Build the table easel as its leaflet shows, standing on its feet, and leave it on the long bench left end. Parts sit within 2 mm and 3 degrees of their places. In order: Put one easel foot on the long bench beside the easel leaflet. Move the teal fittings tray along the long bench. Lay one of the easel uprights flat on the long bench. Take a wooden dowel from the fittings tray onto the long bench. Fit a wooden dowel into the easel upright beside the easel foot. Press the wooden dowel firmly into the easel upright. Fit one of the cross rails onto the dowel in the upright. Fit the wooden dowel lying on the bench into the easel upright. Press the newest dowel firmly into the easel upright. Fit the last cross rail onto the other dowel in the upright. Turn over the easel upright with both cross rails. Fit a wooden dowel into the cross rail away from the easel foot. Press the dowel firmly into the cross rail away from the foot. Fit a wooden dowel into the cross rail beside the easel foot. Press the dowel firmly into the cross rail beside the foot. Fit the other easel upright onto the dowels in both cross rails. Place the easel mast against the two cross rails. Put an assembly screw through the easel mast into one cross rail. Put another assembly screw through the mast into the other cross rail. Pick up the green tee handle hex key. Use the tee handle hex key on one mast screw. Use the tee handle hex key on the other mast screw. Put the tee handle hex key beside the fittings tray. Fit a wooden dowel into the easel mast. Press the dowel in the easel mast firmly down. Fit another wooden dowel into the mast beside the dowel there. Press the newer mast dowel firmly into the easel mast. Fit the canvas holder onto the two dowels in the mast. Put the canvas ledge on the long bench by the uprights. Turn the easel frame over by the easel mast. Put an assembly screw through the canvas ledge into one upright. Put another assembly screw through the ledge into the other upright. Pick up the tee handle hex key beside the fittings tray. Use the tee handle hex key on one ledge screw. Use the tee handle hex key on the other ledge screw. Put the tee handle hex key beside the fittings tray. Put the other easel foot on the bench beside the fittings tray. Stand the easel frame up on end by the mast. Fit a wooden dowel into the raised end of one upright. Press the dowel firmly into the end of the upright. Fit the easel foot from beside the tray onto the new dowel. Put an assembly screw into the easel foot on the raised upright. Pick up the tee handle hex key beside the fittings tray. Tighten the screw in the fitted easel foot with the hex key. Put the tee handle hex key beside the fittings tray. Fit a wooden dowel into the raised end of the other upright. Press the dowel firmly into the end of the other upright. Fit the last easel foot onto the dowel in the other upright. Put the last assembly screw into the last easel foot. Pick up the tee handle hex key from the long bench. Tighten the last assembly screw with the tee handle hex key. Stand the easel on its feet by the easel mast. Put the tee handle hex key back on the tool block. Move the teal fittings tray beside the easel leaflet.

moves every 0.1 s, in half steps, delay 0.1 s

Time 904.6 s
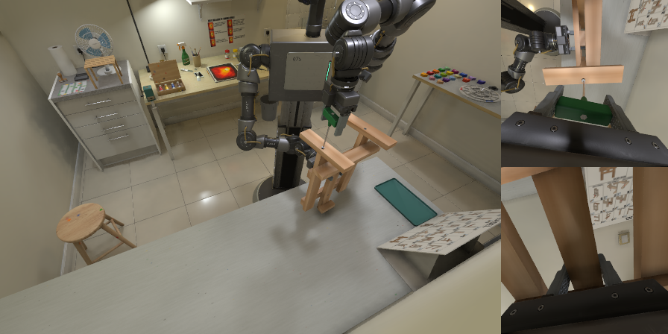C546 R588679405550498413587500550048e492683475 L561607395500600499535499406075e609535440

L497500504500388500500e498500502
L498500502500426500500
hold
hold
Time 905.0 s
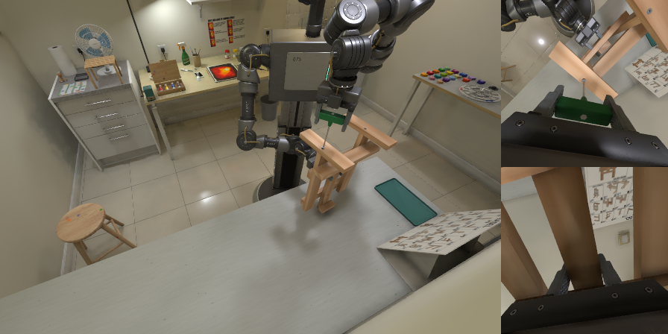C546 R588679405550498413587500550048e492684474 L560607396500600499588499453075e608535440

L500500498500500500500
hold
L500502500
L500504500
L500506500498500502500
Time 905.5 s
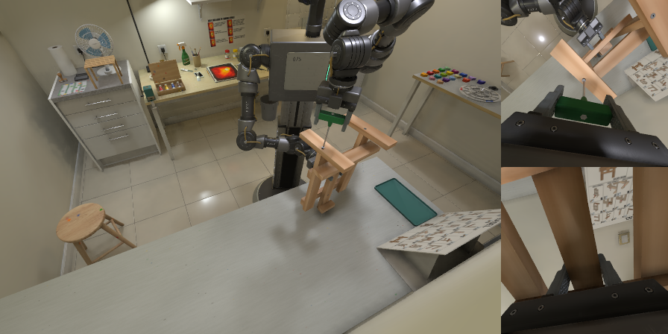C546 R588679405550498413587500550048e492684474 L560607396500600499589499454075e608536440

L500508500
L502506498500524500500
L503506496500568500500
L503502494500602500500e503480519
